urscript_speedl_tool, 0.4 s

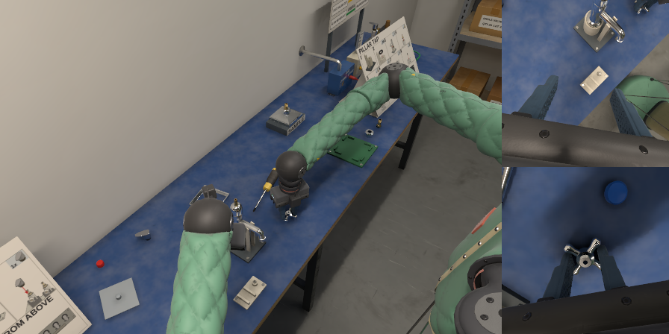R 91 949 795, 0 100 0, 92 0 39, 32. L -85 712 507, 3 91 42, 100 0 -7, 70. Base. Camera 965, -2 68 73, 100 3 0

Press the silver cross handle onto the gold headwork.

speedl(in_tool([0.002, -0.009, -0.097, -0.01, 0.00, -0.09]), a=5) # right
rq_move(203) # right
speedl(in_tool([0.000, -0.001, 0.001, 0.00, 0.00, 0.00]), a=5) # left
rq_move(93) # left
set_base([0.000, 0.000, 0.000])
